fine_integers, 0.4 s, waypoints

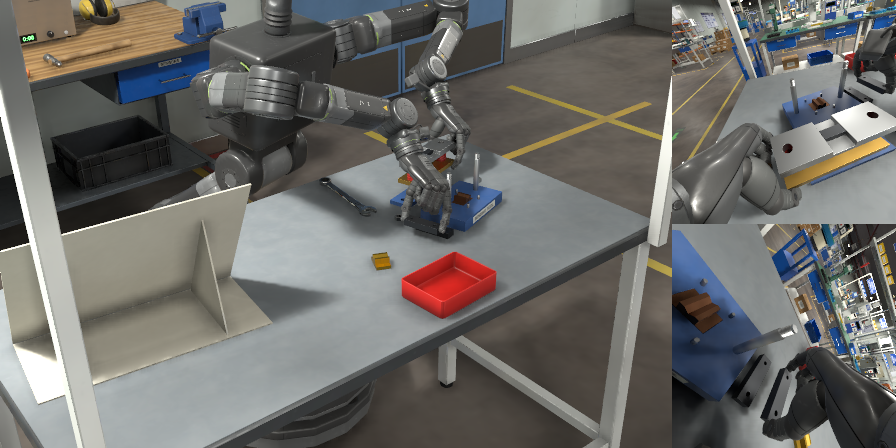R 561 -154 41, 0 -36 -93, 100 1 0, 50, tips 15 2 125, 15 91 126, 6 45 62, -10 43 56, -22 41 51. L 440 130 39, 0 -42 -91, -100 0 0, 32, tips 15 -13 124, 14 -76 125, 6 -45 63, -10 -44 56, -22 -42 51. Base. Camera 1408 -1533 909, -54 69 -47, 80 60 -4
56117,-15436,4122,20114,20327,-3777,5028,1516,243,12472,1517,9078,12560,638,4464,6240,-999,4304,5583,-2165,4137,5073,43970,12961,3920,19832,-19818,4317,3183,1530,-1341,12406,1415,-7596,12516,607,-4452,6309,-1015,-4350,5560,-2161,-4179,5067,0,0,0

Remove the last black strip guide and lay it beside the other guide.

55955,-15380,1846,20117,20316,-3728,3476,1631,3485,12163,1721,5922,12274,638,4466,6232,-1012,4331,5562,-2096,4050,5142,43903,12978,4055,19827,-19824,4314,1725,1681,-2671,12227,1548,-6375,12335,608,-4459,6308,-1024,-4370,5554,-2117,-4098,5146,-6,-9,-4
